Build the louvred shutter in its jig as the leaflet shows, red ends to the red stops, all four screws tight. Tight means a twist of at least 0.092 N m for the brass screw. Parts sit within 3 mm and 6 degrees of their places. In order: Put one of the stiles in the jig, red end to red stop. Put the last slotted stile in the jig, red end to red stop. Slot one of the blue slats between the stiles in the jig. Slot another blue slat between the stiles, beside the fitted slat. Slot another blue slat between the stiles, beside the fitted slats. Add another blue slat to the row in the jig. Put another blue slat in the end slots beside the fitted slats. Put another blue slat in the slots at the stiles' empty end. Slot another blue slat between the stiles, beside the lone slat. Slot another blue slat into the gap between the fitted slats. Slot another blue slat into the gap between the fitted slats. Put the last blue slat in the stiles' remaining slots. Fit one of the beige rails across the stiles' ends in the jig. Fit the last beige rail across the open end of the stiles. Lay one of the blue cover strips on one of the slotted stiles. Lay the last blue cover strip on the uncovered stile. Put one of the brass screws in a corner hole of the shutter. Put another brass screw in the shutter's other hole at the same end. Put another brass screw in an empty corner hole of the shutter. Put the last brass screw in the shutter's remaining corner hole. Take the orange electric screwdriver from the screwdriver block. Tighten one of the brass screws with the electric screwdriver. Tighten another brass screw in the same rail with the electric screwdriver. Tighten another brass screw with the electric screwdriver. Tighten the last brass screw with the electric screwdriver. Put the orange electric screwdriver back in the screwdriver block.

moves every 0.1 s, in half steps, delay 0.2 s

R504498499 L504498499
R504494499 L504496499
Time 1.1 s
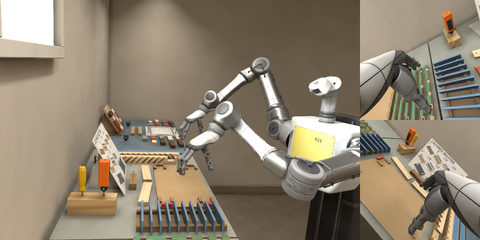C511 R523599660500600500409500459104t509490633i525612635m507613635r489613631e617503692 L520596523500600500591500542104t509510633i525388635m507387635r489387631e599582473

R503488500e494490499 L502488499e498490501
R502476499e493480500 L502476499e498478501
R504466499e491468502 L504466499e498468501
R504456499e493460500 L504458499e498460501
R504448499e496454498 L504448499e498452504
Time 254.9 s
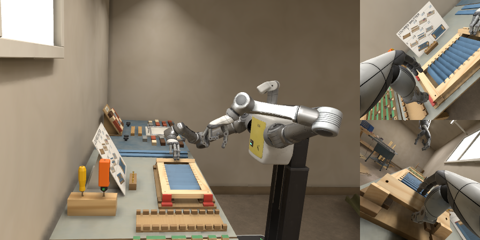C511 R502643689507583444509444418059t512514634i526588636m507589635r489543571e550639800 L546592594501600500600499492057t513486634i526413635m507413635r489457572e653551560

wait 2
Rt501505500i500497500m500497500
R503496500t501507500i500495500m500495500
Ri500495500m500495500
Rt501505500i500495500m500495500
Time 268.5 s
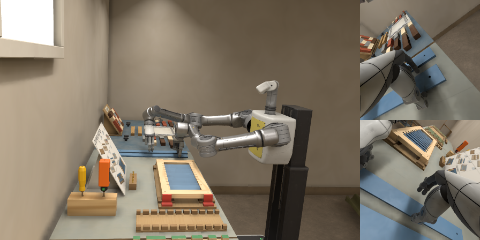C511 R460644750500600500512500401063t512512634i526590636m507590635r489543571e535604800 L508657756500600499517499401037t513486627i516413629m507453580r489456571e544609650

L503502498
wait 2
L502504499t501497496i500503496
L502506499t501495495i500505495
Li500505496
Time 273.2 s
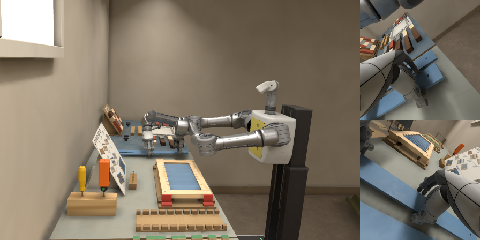C511 R460653750507599490512489401059t512514634i526589636m507588635r489543571e535608796 L508652756500600500517500401028t515480623i516419624m507452568r489454560e544607650

R502498496t501504500i500495500m500495500 Lt500491498
Rt501504500i500494500m500495500 Lt500491498
Rt500499500i500494500m500499500 Lt500491499
Rt500501500i500498500m500499500 Lt500491499
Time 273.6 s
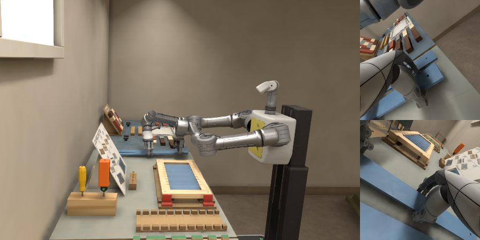C511 R459653749507599490512489401050t513517634i526583636m507583636r489543571e534608796 L508652756500600500517500401028t515480623i516419624m507452568r489454560e544607650

Rt501509499i499496499m500496499r500500499 Lt500491499
Rt501517497i499493498m500493498r500500497 Lt500491498
Rt502521496i499491498m499491497 Lt500491498
Rt501519497r500500497 Lt500493499i501508498
Rt501520497i499489499m499490498r500500497 L503500498t500498500i500503500
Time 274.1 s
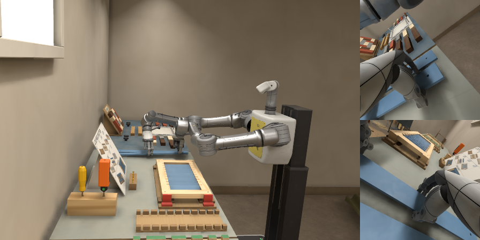C511 R459653749506599490512489401047t513518634i526581635m507582635r489543568e534608796 L508652756500600500517500401028t515480623i516419624m507452568r489454560e544607650

Rt501520497m500490498r500500497 L502502496t500500501i500499500
Rt501520496i499490498r500501497 Lt500501501
Rt501520496r500501497 Lt500501502i500499500
Rt501520496r500501497 Lt500503502i500497501m500500502r500501502
Rt501520496r500501497 L502496499t499506505i500493505m500501506r500501505
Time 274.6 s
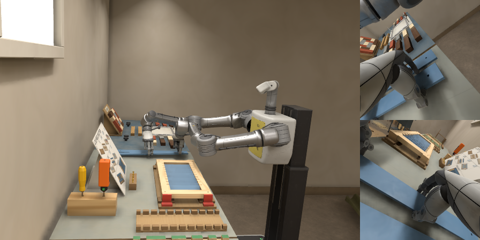C511 R459653749507599490512489401047t513518634i526581636m507581635r489544564e534608796 L508652756500600500517500401030t514481624i516418624m507452568r489454560e544607650

Rt501520496 L502488499t498508505i500493506m500500506r500501506
Rt501520496r500501498 L503478498t499506503m500500507r500501506
Rt501520496r500502499 L503466490m500500506r500501505
Rt501520496 L505456481500498500500t500500499m500501505r500501504
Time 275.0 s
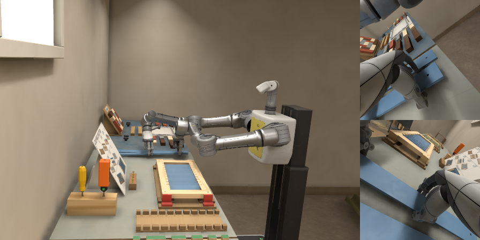C511 R459653749506599490512489401047t513518634i526581635m507581635r489545561e534608796 L508651756500600500517500401041t513488630i516410630m507452574r489455566e543606650

Rt501520496 L510450464t500499499
Rt501520496 L517450447500496500500
Rt501520496 L521456423500492500500r500500501e503480422
Rt501520496 L525462408500490497500
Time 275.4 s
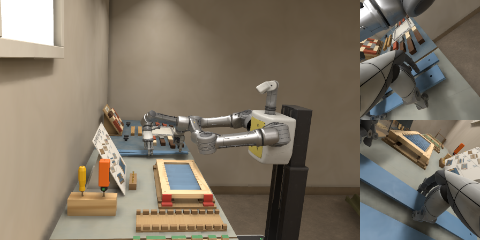C511 R459653749506599490512489401047t513518634i526581635m507581635r489547560e534608796 L509643751499600500518500402041t513488629i516410630m507453580r489456571e543602642

R504490499t501520496 L526470399500490497500
R504484499t501520496 L525474395499490498500
R505472496500502500500t501520496 L524478390499490498500
R506464488500506500500t501520496 L523480386499488498500
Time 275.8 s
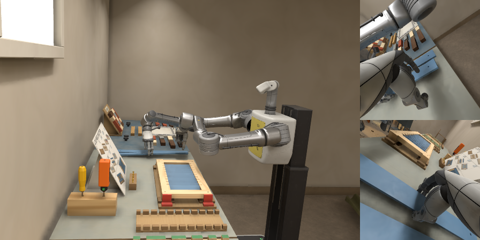C511 R459653749507599490512489401047t513518634i526581635m507581635r489547560e534608796 L513636735499600501524501403040t513488629i516410630m507453580r489456571e545600628

R508456471501512502500t501520496 L523482386499488498500
R509456455501518502500t501520496 L526480386498490497500
R510462437503526500500t501520496e505498509 L527476388498490497500
R509468420502532499500t501520496e502498503 L529476387499490498500
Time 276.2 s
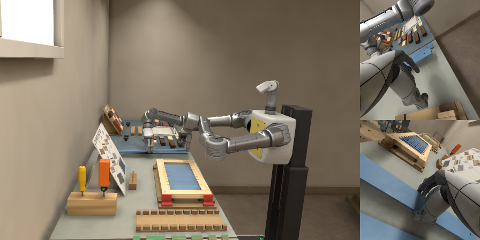C511 R460647747506599490508490401047t513518634i526581635m507581635r489547560e535607798 L517632713499600501532501405041t513488629i516410630m507453580r489456571e552599607

R510474409501536502500t501520497 L529476387499490498500
R512478405501538502500t500520497 L526474386499492498500
R517482401501538502500t500520496 L527472388499494498500
R520480399501538502500t500520496 L529472390499496498500
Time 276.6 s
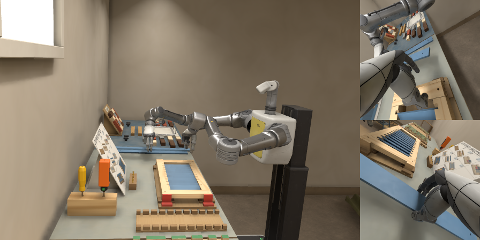C511 R461640730503600492484492402047t513518634i526581635m507581635r489547560e536607800 L523627687499600500540501408041t513488629i516410630m507453580r489456571e567595582

R523482399501540502500t500520496 L530472388
R525484398501540502500t500520496 L530472388499498498500e590460433
R529488394501540502500t500520496e494504469 L529474387e595458440
R533488392501538502500t500520496e484512437 L527476388499496498500
